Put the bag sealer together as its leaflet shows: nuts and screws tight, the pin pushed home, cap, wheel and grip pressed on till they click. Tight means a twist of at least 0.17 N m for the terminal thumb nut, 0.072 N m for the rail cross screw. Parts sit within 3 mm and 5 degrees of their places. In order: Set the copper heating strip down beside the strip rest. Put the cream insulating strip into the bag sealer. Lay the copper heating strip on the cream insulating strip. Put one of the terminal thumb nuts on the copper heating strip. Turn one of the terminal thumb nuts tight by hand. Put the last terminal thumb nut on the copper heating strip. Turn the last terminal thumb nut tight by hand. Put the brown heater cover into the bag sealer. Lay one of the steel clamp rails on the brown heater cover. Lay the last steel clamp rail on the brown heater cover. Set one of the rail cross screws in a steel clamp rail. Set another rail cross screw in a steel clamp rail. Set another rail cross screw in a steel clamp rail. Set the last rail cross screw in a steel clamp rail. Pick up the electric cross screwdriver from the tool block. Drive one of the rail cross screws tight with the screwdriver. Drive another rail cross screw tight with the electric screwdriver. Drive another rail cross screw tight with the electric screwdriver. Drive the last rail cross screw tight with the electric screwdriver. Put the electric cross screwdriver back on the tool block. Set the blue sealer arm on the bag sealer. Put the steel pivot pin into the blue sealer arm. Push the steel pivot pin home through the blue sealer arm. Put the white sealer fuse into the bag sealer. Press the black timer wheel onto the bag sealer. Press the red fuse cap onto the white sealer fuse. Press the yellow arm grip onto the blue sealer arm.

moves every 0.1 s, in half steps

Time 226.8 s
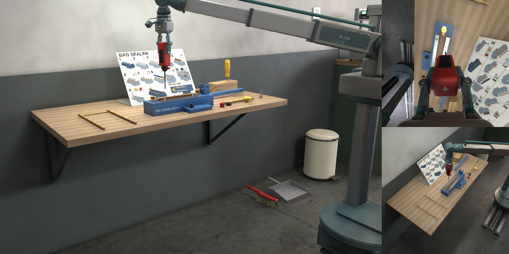C516 R473528682499600500424499565041e497476680

R600510575
R600508569
R591510559
R566518549
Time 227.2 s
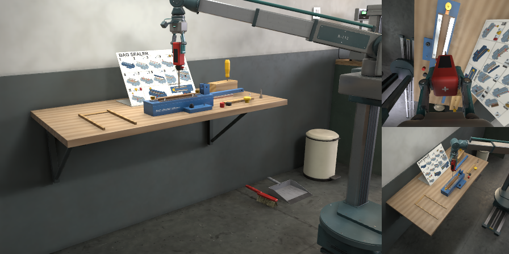C516 R489529693499600500424500564041e513478690

R546520535
R531516523
R520516514
R511514507
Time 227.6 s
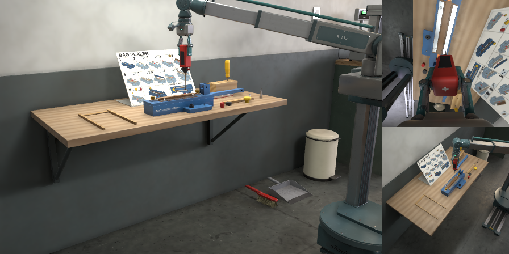C516 R495533698500600500423500564041e519481694

R506512500
hold
hold
hold
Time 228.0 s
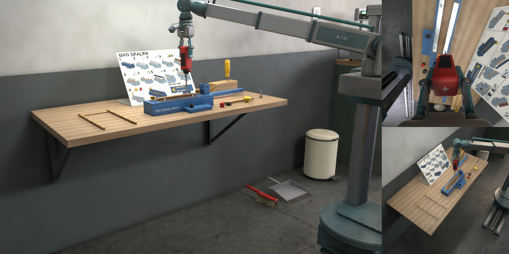C516 R496535698500600500423500564041e519482694

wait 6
R501502502
R501508502
R501512504
R501514502
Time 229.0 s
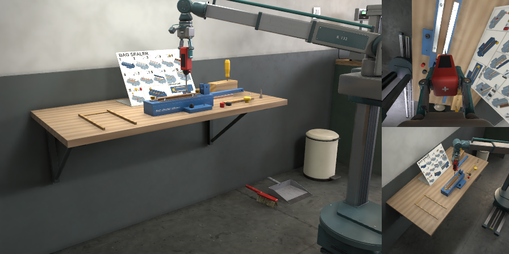C516 R496536698500600500423500564041e520483694

R501512502
R500512500
R500512500
R500512500
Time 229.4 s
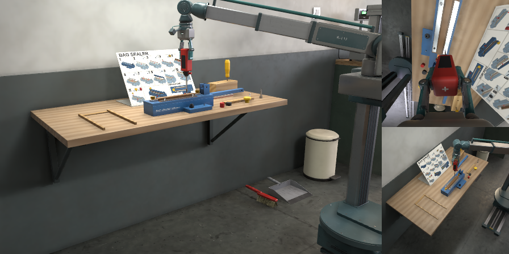C516 R496537698500600500423500564041e519485695

hold
R500514500
hold
hold
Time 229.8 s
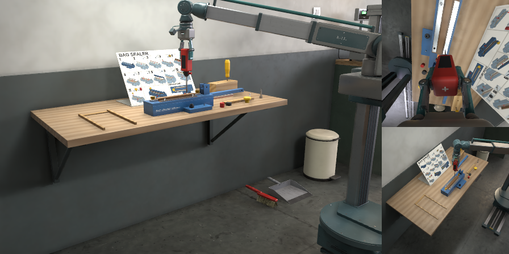C516 R496537698499600500423500564041e520485695

hold
hold
hold
R500514500
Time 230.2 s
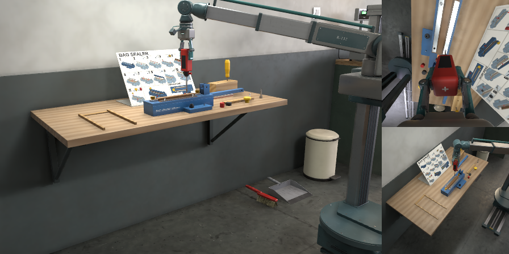C516 R496537698499600500423500564041e520485695

hold
R497514499
hold
hold
